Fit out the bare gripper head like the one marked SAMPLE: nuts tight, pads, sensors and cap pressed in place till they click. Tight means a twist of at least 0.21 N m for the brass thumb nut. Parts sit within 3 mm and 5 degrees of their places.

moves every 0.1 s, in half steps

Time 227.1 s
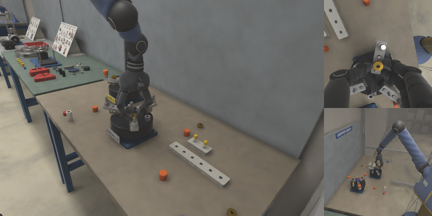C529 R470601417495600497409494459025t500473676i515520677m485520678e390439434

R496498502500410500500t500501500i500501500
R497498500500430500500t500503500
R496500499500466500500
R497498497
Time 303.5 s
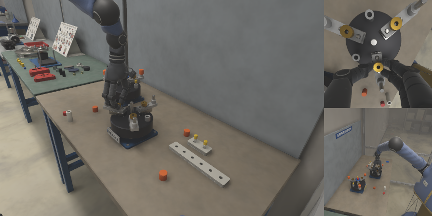C529 R451601438497600495454494411020t500477677i515519679m485518678e359463470

R493496499500426500500t500498499i500504499m500504499e488524521
R494498500500416500500t500496499i500507499m500507500
R496500499500410500500t500495499i500507499e486526520
R494500498500416500500t500497500i500504500
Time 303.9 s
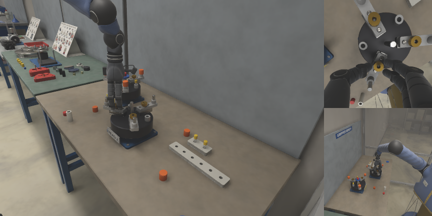C529 R451601438501600494515493401030t500472676i515526678m485524678e354467474

R494498498501448498500t500500501
R498498499501480498500t500501500
R498498499t500501500
hold
Rt500504500i500496500m500496500
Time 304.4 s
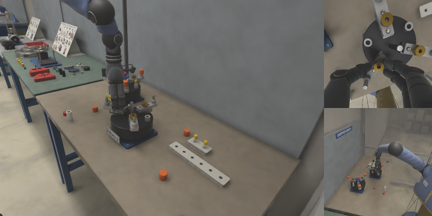C529 R451602438502600494530494405030t500473677i515526678m485525678e353470476

Rt500505500i500495500m500495500
Rm500495500
Rt500505500i500495500m500495500
Rt500505500i500495500m500495500
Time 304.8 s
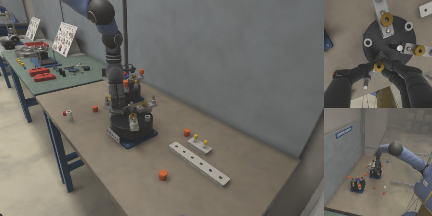C529 R451602438502600494530494405021t500478677i515522678m485520678e353469476

Rt500499500i500495500m500495500
Rt500499500i500499500m500494500
Rt500507497i500494498m500496498
Rt500519493i500487495m500489495
Rt500528488i500480492m500483492
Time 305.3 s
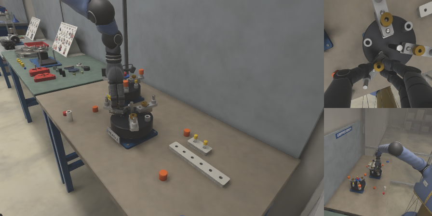C529 R451601438502600494530494405017t500479677i515521678m485516678e353469476

R498496499500506500500t500529486i500478490m500481491
R498496499500534500500m500481491
R501496498500562500500i500477491e523486488
R503496497500578500500t500526487
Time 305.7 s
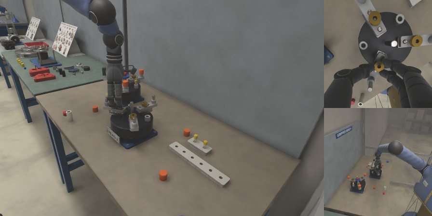C529 R451602438501600494500494400014t500481676i515520678m485515677e354468474

R503494497500582500500e530478480
R501496496500584500500i500481492m500480491
R498496496500580500500
R495496496500552500500i500484493m500477490
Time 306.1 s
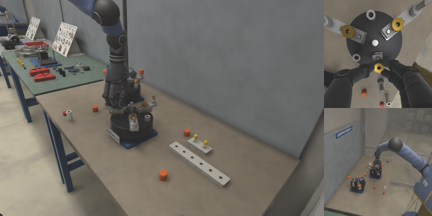C529 R452602438497600495447494415015t500480676i515516677m485518678e359463471

R494496498500522500500
hold
hold
R493494496t500521491i500489496m500481493
R493492496500498500500t500507498i500496499m500493498
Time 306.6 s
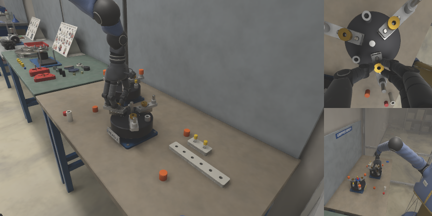C529 R452602438497600495444494417015t500480676i515516677m485518678e359463470

R490494499500474500500t500499500i500501500m500501500e499506504
R487494500500448500500t500498500i500502500m500502500e490514512
R487496500500428500500t500498499i500503499m500504499e486522520
R490498499498416499500t500498499i500503499m500505500e485528521
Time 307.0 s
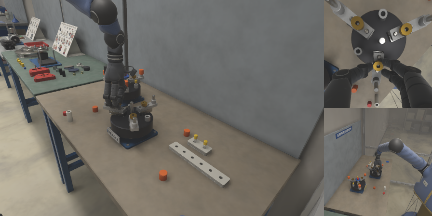C529 R451601438499600494482494402022t500476677i515520677m485521678e356465472

R493500499498410499500t500497499i500505500m500505500e485528521
R494500498500416500500t500496500i500505500
R497498497500448500500t500498500i500504500m500503500
R497498497500480500500
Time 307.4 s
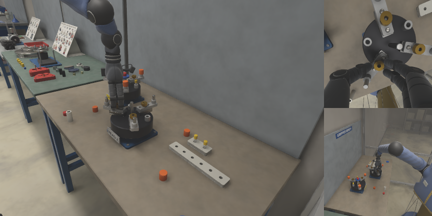C529 R450601438502600494530494405030t500473676i515526677m485525678e352469476

Ri500500501m500501500
hold
Rt500503500i500497500m500497500
Rt500504500i500495500m500496500
Ri500495500
